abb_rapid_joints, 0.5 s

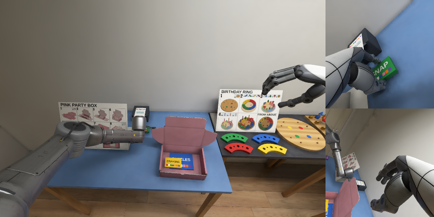R joints 91 116 -105 119 -8 36 93, 487 -353 1329, 27 39 -88, 50 72 47, 48, tips 13 19 134, 25 83 135, 7 83 135, -11 84 131. L joints 60 25 -98 60 29 -45 87, 761 143 823, 0 13 -99, -100 -3 0, 18, tips 18 -45 133, 28 -114 134, 6 -44 70, -10 -41 64. Torso joints 884. Base. Head 0 41. Camera 140 -2 1590, 75 0 -66, 0 -100 0
T_ROB_R: MoveAbsJ [90.9,116.4,-105.3,119.3,-7.9,36.5,92.5], vmax, fine, tool0;
T_ROB_R: g_MoveTo 47.9;
T_ROB_R: Set_thumb [13.4,18.9,133.9];
T_ROB_R: Set_index [24.8,83.0,135.4];
T_ROB_R: Set_middle [6.8,83.0,135.3];
T_ROB_R: Set_ring [-10.9,84.3,131.0];
T_ROB_L: MoveAbsJ [60.0,24.9,-98.2,59.6,29.2,-45.4,87.0], vmax, fine, tool0;
T_ROB_L: g_MoveTo 17.6;
T_ROB_L: Set_thumb [17.8,-45.2,132.9];
T_ROB_L: Set_index [28.1,-114.3,134.1];
T_ROB_L: Set_middle [6.1,-43.7,69.5];
T_ROB_L: Set_ring [-10.4,-40.8,63.6];
Set_torso [883.9];
Set_base [0.0,0.0,0.0];
Set_head [0.1,41.4];

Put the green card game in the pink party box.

T_ROB_R: MoveAbsJ [90.9,116.4,-105.2,119.3,-8.0,36.4,92.6], vmax, fine, tool0;
T_ROB_R: g_MoveTo 48.1;
T_ROB_R: Set_thumb [13.7,19.0,134.1];
T_ROB_R: Set_index [24.8,83.3,135.4];
T_ROB_R: Set_middle [6.8,82.9,135.3];
T_ROB_R: Set_ring [-10.9,84.4,131.0];
T_ROB_L: MoveAbsJ [59.4,26.0,-97.5,61.0,28.5,-44.7,87.7], vmax, fine, tool0;
T_ROB_L: g_MoveTo 3.0;
T_ROB_L: Set_thumb [19.2,-54.9,129.3];
T_ROB_L: Set_index [27.3,-108.8,135.9];
T_ROB_L: Set_middle [6.0,-43.7,69.4];
T_ROB_L: Set_ring [-10.5,-40.7,63.5];
Set_base [0.1,-0.1,0.0];
